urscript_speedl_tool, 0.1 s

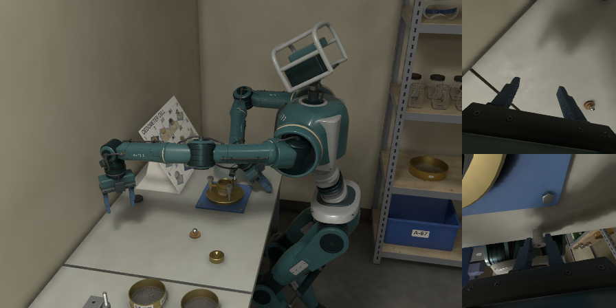R 144 963 1633, 64 77 -3, 4 0 100, 24. L -380 859 1335, 1 100 -1, 90 0 44, 71. Base. Camera 989, 0 45 89, 100 1 0

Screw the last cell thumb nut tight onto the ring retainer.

speedl(in_tool([-0.069, 0.000, -0.082, 0.00, 0.00, 0.00]), a=5) # right
rq_move(254) # right
speedl(in_tool([0.000, 0.000, 0.000, 0.00, 0.00, 0.00]), a=5) # left
rq_move(90) # left
set_base([0.000, 0.000, 0.00])
